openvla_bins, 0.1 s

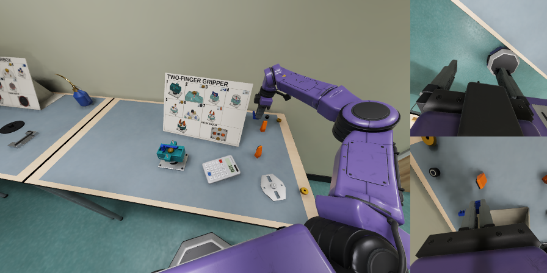R 283 -113 723, 0 66 75, -20 73 -65, 11. L -554 88 297, 0 67 74, 97 -19 17, 94. Base. Head -15 48. Camera 1354, 0 -67 -74

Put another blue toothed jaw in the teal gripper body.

130 135 115 128 122 122 0 128 128 128 128 128 128 255 128 128 128 128 128
